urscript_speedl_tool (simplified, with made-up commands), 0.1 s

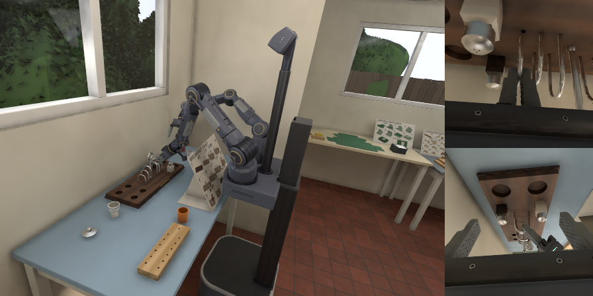R -250 537 1450, -18 82 -55, 95 0 -30, 107. L -306 628 1233, -59 79 19, -30 0 -95, 5. Base. Camera 721, 4 37 93, 99 -11 0

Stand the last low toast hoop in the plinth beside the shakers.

right: speedl(in_tool([0.000, 0.000, 0.000, 0.00, 0.00, 0.00]), a=5)
right: rq_move(6)
left: speedl(in_tool([0.004, 0.002, 0.015, 0.00, 0.00, 0.00]), a=5)
left: rq_move(255)
set_base([0.000, 0.000, 0.00])
